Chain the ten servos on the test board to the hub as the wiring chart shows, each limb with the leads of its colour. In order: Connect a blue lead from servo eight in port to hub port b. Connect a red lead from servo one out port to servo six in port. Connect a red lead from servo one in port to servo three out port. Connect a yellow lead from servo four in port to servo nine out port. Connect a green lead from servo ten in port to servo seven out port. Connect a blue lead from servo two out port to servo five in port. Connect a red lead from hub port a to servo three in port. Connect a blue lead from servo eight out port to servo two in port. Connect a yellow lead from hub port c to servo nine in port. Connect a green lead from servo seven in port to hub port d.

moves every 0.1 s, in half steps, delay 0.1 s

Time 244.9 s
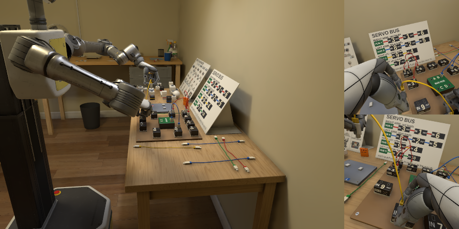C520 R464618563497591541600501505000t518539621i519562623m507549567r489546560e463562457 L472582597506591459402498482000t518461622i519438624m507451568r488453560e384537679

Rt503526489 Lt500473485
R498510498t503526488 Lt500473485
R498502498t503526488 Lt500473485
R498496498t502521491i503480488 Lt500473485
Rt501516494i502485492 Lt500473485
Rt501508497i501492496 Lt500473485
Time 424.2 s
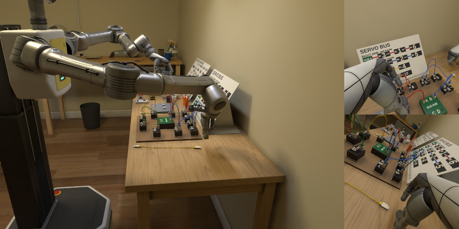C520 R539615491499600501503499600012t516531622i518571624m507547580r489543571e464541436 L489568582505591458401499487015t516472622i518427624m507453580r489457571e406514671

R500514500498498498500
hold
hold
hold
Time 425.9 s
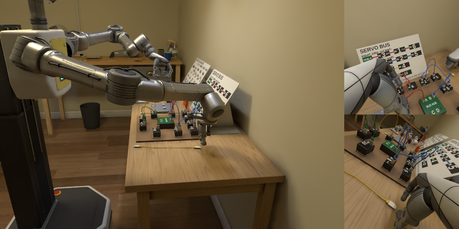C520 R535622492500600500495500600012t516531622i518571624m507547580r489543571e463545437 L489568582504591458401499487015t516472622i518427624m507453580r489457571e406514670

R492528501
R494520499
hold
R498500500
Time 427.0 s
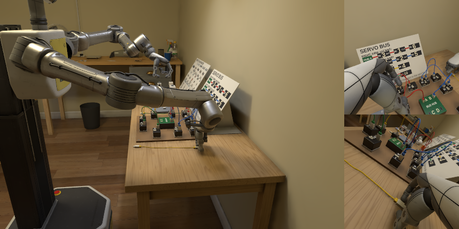C520 R533629493500600500492500600011t517531622i518571624m507547580r489543571e463549439 L489568582505591458401499487015t516472622i518427624m507453580r489457571e406514670

Rt501516495i502485493m500500496r500500497
R498500500t501515495i503486494r500500497
Rt499494502i499505503m500500502r500500502
Rt499499501i499503502
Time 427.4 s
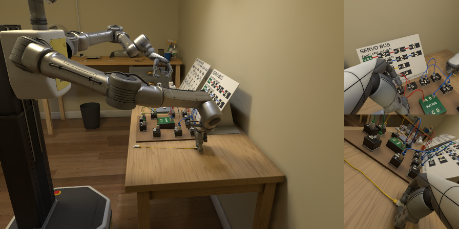C520 R533629493500600500492500600000t518539620i519563620m507547577r489543569e463549439 L489568582504591458401499487015t516472622i518427624m507453580r489457571e406514670

Rt500507498i500494498m500501500r500501500
Rt502517494i503484492m500500496r500500497
Rt501518493i503483491r500500497
R496498499t501518493i503483492m500500497r500500497
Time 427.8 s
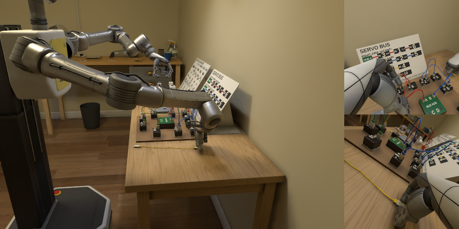C520 R534630493500600500492500600000t518539621i519563622m507547577r489544569e463549439 L489568582504591458401499487015t516472622i518427624m507453580r489457571e406514670

Rt501518493m500500497r500500497
R498500500t501518493m500500497r500500497
Rt501518493i502483491m500500497r500501497
Rt502518493m500500497r500501497
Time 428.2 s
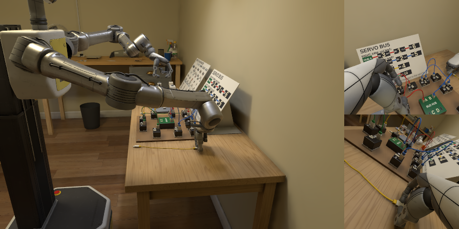C520 R533630493500600500492500600000t518540621i521563622m507547573r489544565e463549439 L489568582505591458401499487015t516472622i518427624m507453580r489457571e406514670

Rt502518493m500500497r500501497
Rt502517493m500501497
Rt502517493r500501498
Rt502517493m500502499
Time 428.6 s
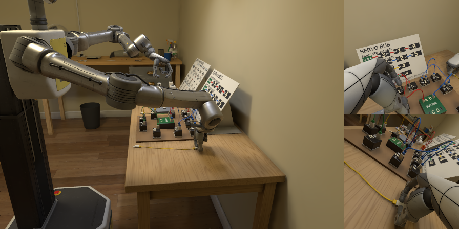C520 R534630493500600500492500600000t518540621i523563622m507548568r489545561e463549439 L489568582504591458401499487015t516472622i518427624m507453580r489457571e406514670

Rt502517493r500501499
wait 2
R496494499
R496482499
R496464499
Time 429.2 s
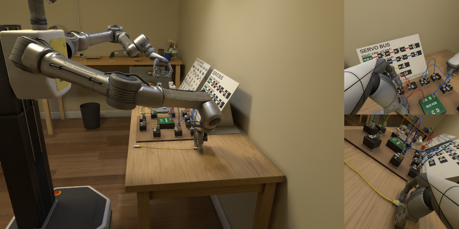C520 R533630493500600500492500600000t518540621i523563623m507549568r489546560e463549439 L489568582504591458401499487015t516472622i518427624m507453580r489457571e406514670

R494444499
R490426499
R486412498e498450471
R482404500e498444471
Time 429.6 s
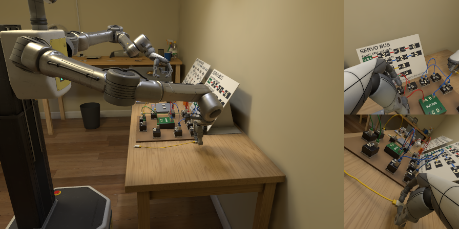C520 R533620493500600499492501600000t518540621i523563623m507549568r489546560e462544434 L489568582504591458401499487015t516472622i518427624m507453580r489457571e406514670

R478400499t504518492e496444471
R476402499e490450470
R474402499e493450477
R468404500e488450472
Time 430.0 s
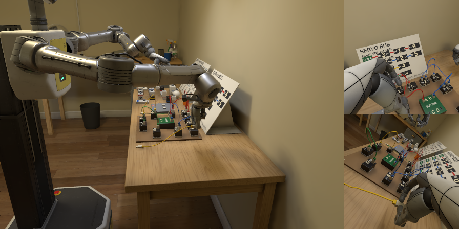C520 R528598493500600499492501600000t518540621i523563623m507549568r489546560e459529424 L489568582504591458401499487015t516472622i518427624m507453580r489457571e406514670

R456410500t505518492e482452467
R434422499502502500500t505518492i500483490e472454454
R411434500502506500500t505518492
R395448500500510502500t505518492i502483491
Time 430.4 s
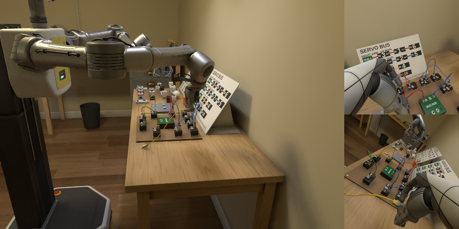C520 R520582493501600500493500600000t518540621i520563623m507549568r489546560e455520417 L489567582505591458401499487015t516472622i518427624m507453580r489457571e406513670

R391452500500514502500t505518492i503484491
R401462501502518502500t505518492
R419466502502520502500t506518492e455466460
R449458503502524502500t505518492e467464476
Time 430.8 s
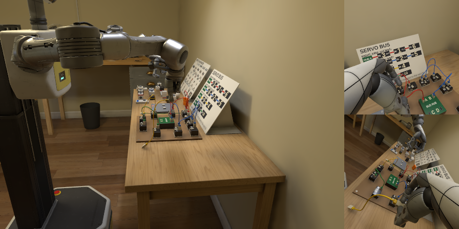C520 R500572493501600499502501600000t518540621i519563622m507549568r489546560e443512404 L489568582504591458401499487015t516472622i518427624m507453580r489457571e406514670

R471444504502528502500t505518492e476462487
R488430513502532502500t505518492 L498500500
R495420522502534502500t505518492 L499500496
R498414530500536500500t505518492 L497500492
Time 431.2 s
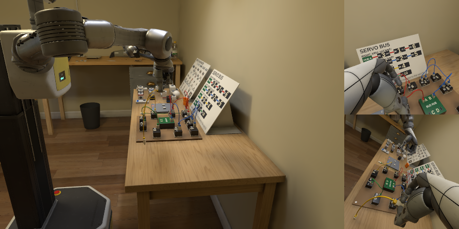C520 R492562494500600500522500598000t518540621i519563623m507549568r489546560e437504399 L489568582504591458401499487015t516472622i518427624m507453580r489457571e406514670

R499412538500536500500t505518492 L498500488
R500412548500536500500t505518492 L498500484
R501410557500536500500t505518492e525456542 L499502478
R502410561500536500500t505518492e528452550 L499504476
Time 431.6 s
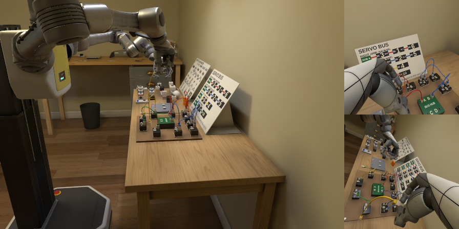C520 R493544502499600500546500589000t518540621i519563623m507549568r489546560e438496403 L489568579504591458401499487015t516472622i518427624m507453580r489457571e408515669

R502412563500538498500t505518492e529452554 L499504474
R500420563500538498500t505518492e529454558 L499504474500500498500
R498428562500538498500t505518492 L498502471
R500448559500536500500t505518492 L498504471
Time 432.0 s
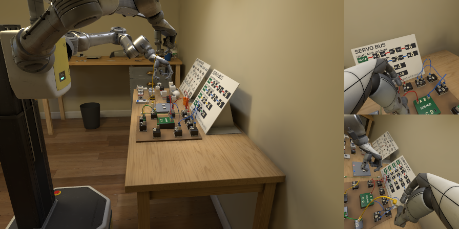C520 R494527515500600500568500574000t518540621i519563623m507549568r489546560e443486413 L489569574505591458401499487015t516472622i518427624m507453580r489457571e412517667

R501466557500536500500t505518492 L500502472
R501484551502536498500t505518492 L500504472
R499494542502536498500t505518492 L500504472
R498500530500536498500t505518492 L498504471
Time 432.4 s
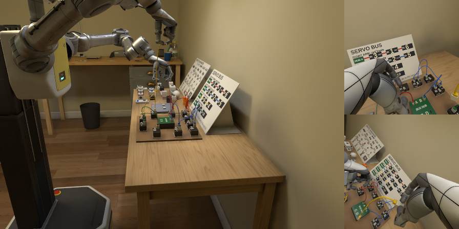C520 R494519527500600501586500551000t518540621i519563623m507549568r489546560e449478428 L489570568505591458401500487015t516472622i518427624m507453580r489457571e418520663

R497498520500534500500t505518492 L498502469
R498498512500530500500t505518492 L498502471
R497498506500526500500t505518492 L500504472
R498498502500524498500t506518492e503486523 L499504474
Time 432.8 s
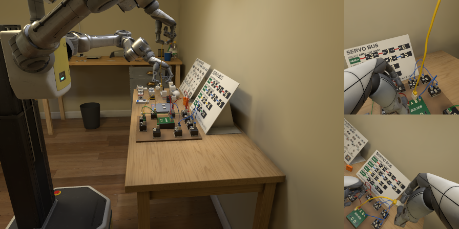C520 R494519531500600501595500532000t518540621i519563623m507549568r489546560e451476434 L490571563505591458401500487015t516472622i518427624m507453580r489457571e421521661

R498498498500520498500t506518492 L499504476500500498500
R496498497498516500500t506518492 L499502480
R496500499498512500500t506518492 L498502482
R498498500500508500500t506518492 L500500488
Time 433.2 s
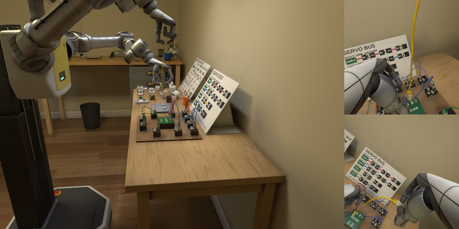C520 R494519531500600501598500517000t518540621i519563623m507549568r489546560e451473438 L490572558506591458401500487015t516472622i518427624m507453580r489457571e425524658

R498498500500504500500t506518492
Rt506518492 L497498496
Rt506518492 L496498497
Rt506518492 Le502492500
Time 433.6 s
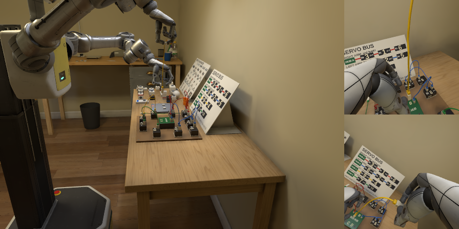C520 R494519532500600501599500514000t518540621i519563623m507549568r489546560e451473439 L490573557506591458401500487015t516472622i518427624m507453580r489457571e426524657

Rt506518492
Rt506518492
Rt506518492
Rt506518492
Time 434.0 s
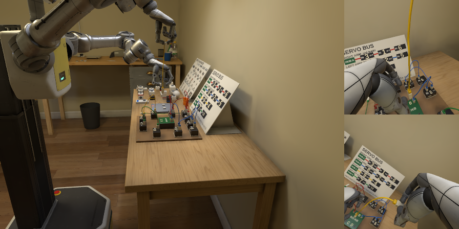C520 R494519532500600500599500514000t518540621i519563623m507549568r489546560e451473439 L490573557506591458401500487015t516472622i518427624m507453580r489457571e426523657

R496498497t506518492
Rt506518492
Rt506518492
Rt506518492
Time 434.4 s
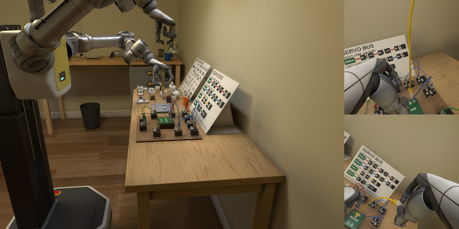C520 R494519531500600500599500514000t518540621i519563623m507549568r489546560e451473439 L490573557506591458401500487015t516472622i518427624m507453580r489457571e426523657

R498498498t506518492
Rt506518492
Rt506518492
Rt506518492
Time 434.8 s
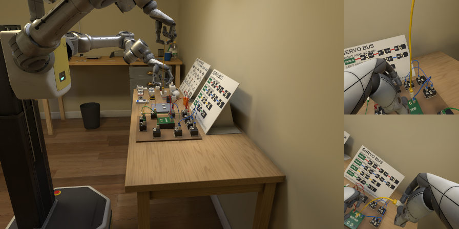C520 R494519531500600500599500514000t518540621i519563623m507549568r489546560e451473439 L490573557506591458401500487015t516472622i518427624m507453580r489457571e426523657

Rt506518492
Rt506518492
Rt506518492
Rt506518492
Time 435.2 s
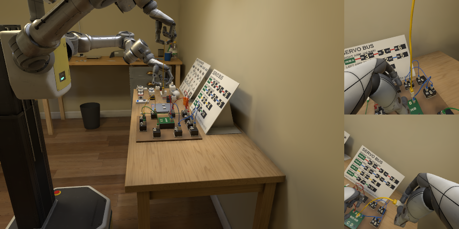C520 R494519531500600500599500514000t518540621i519563623m507549568r489546560e451473439 L490573557506591458401500487015t516472622i518427624m507453580r489457571e426523657

Rt506518492
Rt506518492 L498502498500500502500
Rt506518492 L499510496501500504500
Rt506518492 L499516492503500508500
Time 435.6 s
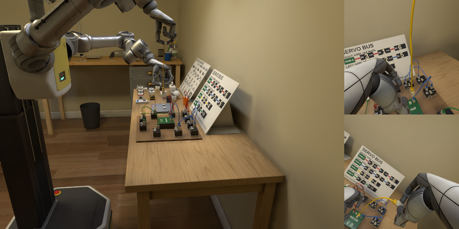C520 R494519531500600500599500514000t518540621i519563623m507549568r489546560e451473439 L490573556505591458401499487015t516472622i518427624m507453580r489457571e426523656

Rt506518492 L500520486503500508500
Rt506518492 L500518482503498506500
Rt506518492 L501514478503498504500
Rt506518492 L501508480502500502500
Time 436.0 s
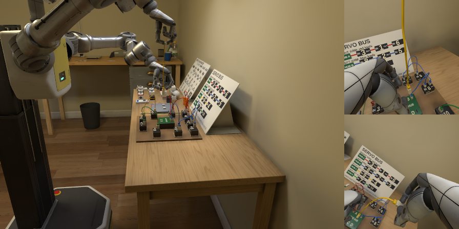C520 R494519531500600500599500514000t518540621i519563623m507549568r489546560e451473439 L490577554500592460401494487015t516472622i518427624m507453580r489457571e429524654

Rt506518492 L500504484
Rt506518492
Rt506518492
Rt506518492 L498498500
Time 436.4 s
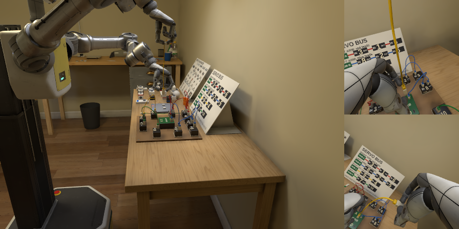C520 R494519531500600500599500514000t518540621i519563623m507549568r489546560e451473439 L490578551499592460401494487015t516472622i518427624m507453580r489457571e432525651

Rt506518492
Rt506518492
Rt506518492 L499500496498496498500
Rt506518492 L499500492497494496500t500499500i500501500
Rt506518492 L499498492497494496500t501495500i500504500
Rt506518492 Li500505500
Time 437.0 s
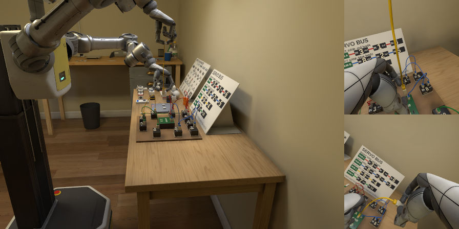C520 R494519531500600500599500514000t518540621i519563623m507549568r489546560e451473439 L491578550502591459401495485015t516472622i518427624m507453580r489457571e432526650

Rt506518492 Lt501495500i501505500
Rt506518492 Lt501495500i501505500
Rt506518492 Lt501495500i501505500
Rt506518492 Lt501495500i500505500
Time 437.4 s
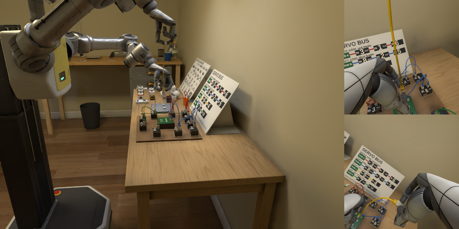C520 R494519531500600500599500514000t518540621i519563623m507549568r489546560e451473439 L491578550503591458401496483006t517465622i519433624m507453580r489457571e432527650

Rt506518492 Lt501495500i500505500
Rt506518492 Lt501493497i501507496m500500499
Rt506518492 Lt502483493i504517490m500500497r500499497
Rt506518492 Lt503475487i506524483m500500496r500500497
